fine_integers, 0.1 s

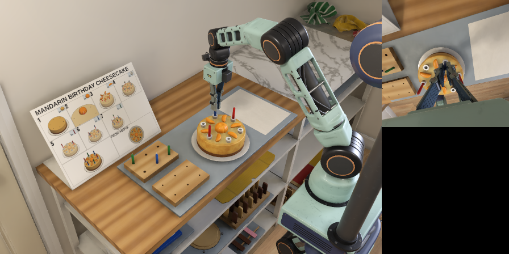R 541 -74 141, 0 0 -100, -1 -100 0, 8. Base. Camera -165 855 1016, 51 -57 -65, -74 -67 1
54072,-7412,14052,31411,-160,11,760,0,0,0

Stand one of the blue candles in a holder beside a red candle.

54006,-7337,13752,31411,-158,10,0,-18,11,-1
